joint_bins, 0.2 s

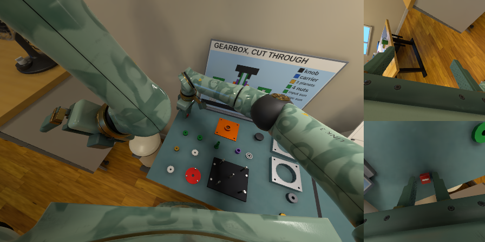R joints 77 0 -85 52 -138 95 146, 562 -2 786, 0 1 -100, -85 53 1, 31. L joints 152 -1 -134 138 156 -105 139, 291 242 1047, 3 85 -53, 20 -52 -83, 110. Torso joints 289. Base. Camera 157 4 1312, 56 3 -83, 5 -100 0

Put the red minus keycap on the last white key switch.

128 129 128 130 127 127 130 73 128 128 128 128 128 128 128 255 128 128 128 128
